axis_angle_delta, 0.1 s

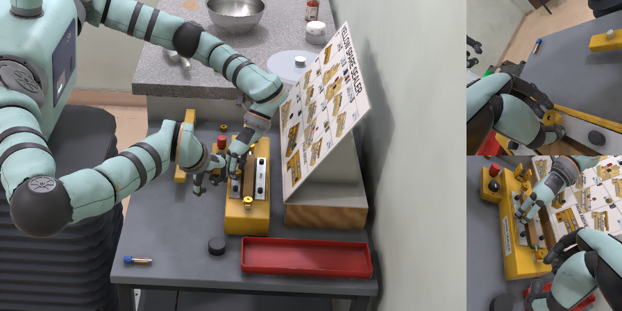R 440 -204 951, 1 0 -100, 71 70 1, 14, tips 14 20 91, 15 58 92, 6 36 62. L 494 -44 880, 0 -1 -100, 55 84 -1, 23, tips 16 -22 104, 19 -58 106, 2 -57 105. Base. Camera 491 -1170 1769, -1 80 -60, 100 4 4

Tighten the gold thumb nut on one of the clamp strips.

right position: 0.0 0.0 0.0; gripper: 1.4; thumb: 0.0 0.0 0.0; index: 0.0 0.0 0.0; middle: 0.0 0.0 0.0
left position: 0.0 0.0 0.0; gripper: 2.5; thumb: -0.2 0.1 0.0; index: 0.0 0.0 0.0; middle: 0.1 -0.1 0.0
base: 0.0 0.0 0.0
